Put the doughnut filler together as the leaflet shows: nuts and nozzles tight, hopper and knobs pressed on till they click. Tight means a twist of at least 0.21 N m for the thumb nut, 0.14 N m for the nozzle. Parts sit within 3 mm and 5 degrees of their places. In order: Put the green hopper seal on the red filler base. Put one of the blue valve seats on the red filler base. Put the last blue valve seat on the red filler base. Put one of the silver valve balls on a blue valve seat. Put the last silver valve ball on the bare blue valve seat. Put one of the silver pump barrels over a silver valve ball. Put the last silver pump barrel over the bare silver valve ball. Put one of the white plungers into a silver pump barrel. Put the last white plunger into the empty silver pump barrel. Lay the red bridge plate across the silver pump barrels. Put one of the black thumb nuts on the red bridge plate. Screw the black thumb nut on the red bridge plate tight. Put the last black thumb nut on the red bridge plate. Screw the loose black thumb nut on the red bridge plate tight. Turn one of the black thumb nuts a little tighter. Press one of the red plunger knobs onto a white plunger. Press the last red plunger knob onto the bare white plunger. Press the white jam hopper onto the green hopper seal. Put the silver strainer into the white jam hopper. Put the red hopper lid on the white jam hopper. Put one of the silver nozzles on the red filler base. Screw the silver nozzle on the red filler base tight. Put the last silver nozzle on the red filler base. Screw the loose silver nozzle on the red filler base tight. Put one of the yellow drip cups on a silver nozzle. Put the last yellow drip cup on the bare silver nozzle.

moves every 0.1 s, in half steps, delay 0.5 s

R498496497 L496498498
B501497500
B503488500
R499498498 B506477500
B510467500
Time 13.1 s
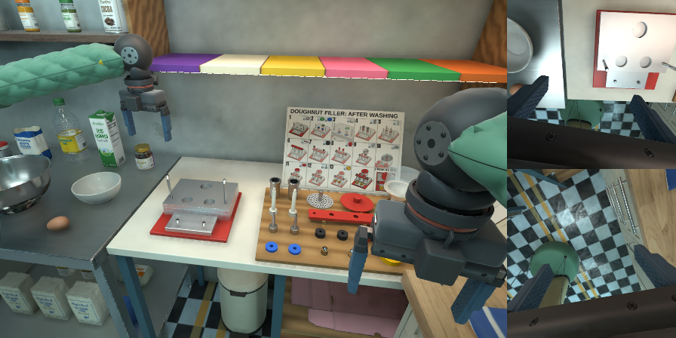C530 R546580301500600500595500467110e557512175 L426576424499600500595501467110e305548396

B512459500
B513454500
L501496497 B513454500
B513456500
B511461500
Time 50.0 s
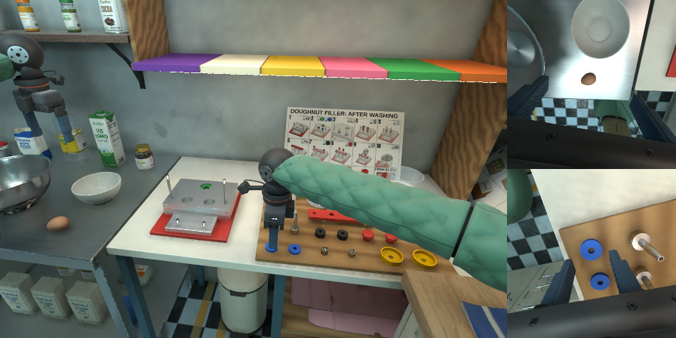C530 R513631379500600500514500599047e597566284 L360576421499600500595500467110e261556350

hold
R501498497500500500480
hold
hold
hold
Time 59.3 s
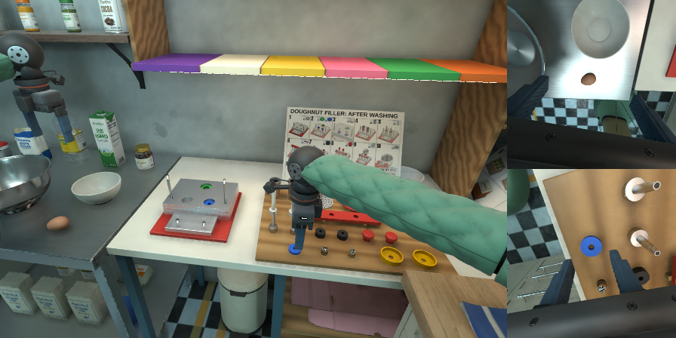C530 R529628377500600500514500599048e602565273 L360576421499600500595500467110e261556350

R501528497
R501522497
R501510497
R501502497
hold
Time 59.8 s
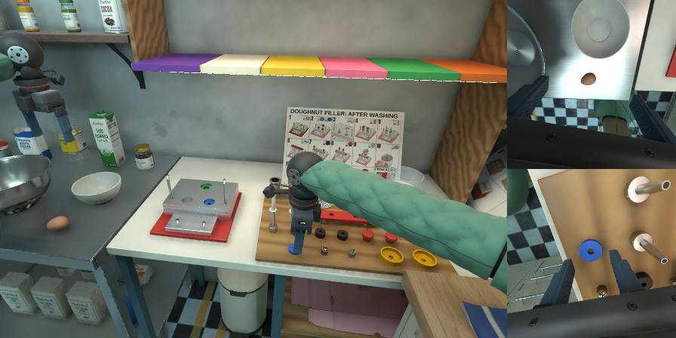C530 R529633377500600500514500599048e601567274 L360576421499600500595500467110e261556350

R502498499500500500478
hold
hold
R501496497
hold
hold
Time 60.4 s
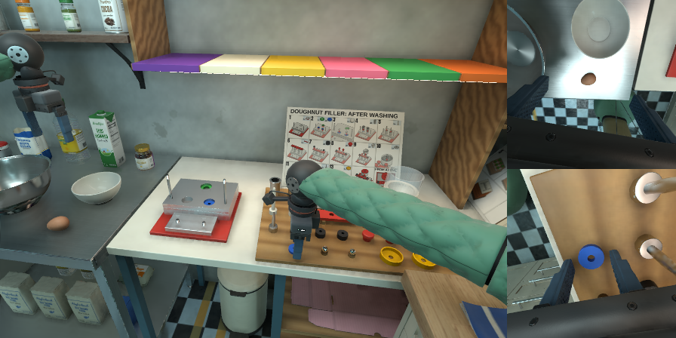C530 R529636377500600500514500599048e601569274 L360576421499600500595500467110e261556350

R501498497500500500493
Re497498509
hold
hold
hold
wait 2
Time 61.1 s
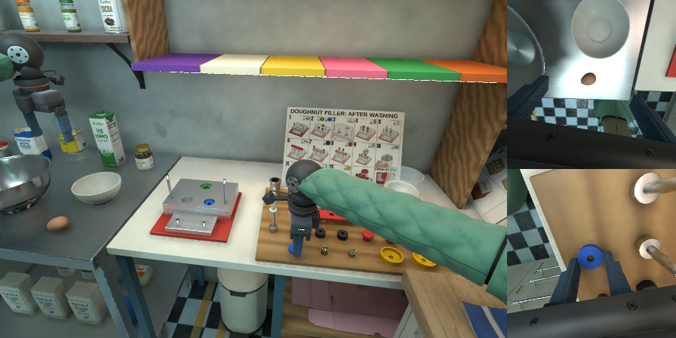C530 R529636377500600499514501599032e601568274 L360576421499600500595500467110e261556350

hold
R501500497
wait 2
R501486497
R499472498
R491454504
R479440509
R458428520e480474546
R441424531e471470565
R427430538e460474578
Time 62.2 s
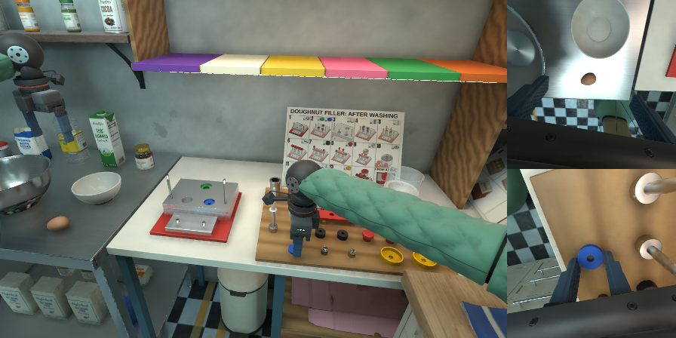C530 R529635377500600499514501599032e601567274 L360576421499600500595500467110e261556350

R421434540e455476582 Le508502509
R415440541e449476586
R414444544e444480587
R413452542e442480583
R410454545
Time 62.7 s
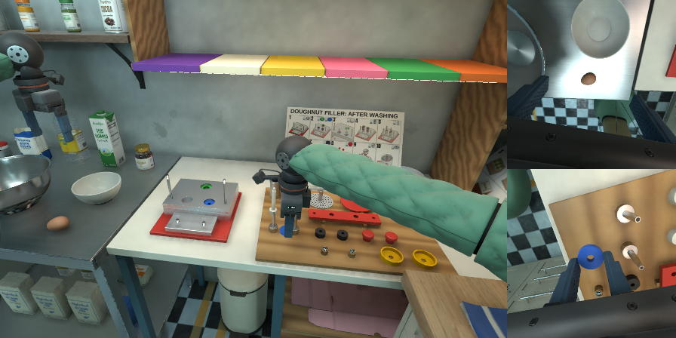C530 R519619382500600499514500599032e596560285 L360576421499600500595500467110e261556350

R405462545
R403468549
R405476548e422492582
R403482549e417492581
R407494548e414500577
